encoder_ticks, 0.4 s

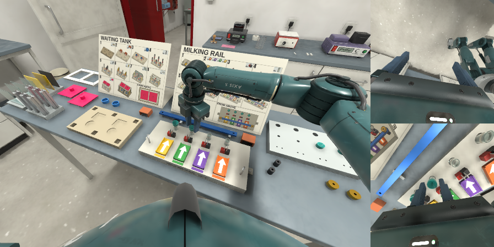R joints 85 16 -89 83 -95 89 119, 489 -28 76, 0 0 -100, -79 -62 0, 34. L joints 94 115 -72 127 -78 109 3, 217 471 206, 0 0 -100, -19 -98 0, 110. Torso joints 402. Base. Head 0 45. Camera 110 0 472, 70 0 -71, 0 -100 0
3015,2229,1035,2989,970,3061,3397,34,3118,3352,1230,3488,1160,3284,2077,110,402,0,0,2048,2047,2564

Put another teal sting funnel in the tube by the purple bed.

3053,2344,1036,3081,1007,3077,3374,41,3118,3352,1229,3488,1159,3283,2077,110,402,0,0,2048,2047,2564
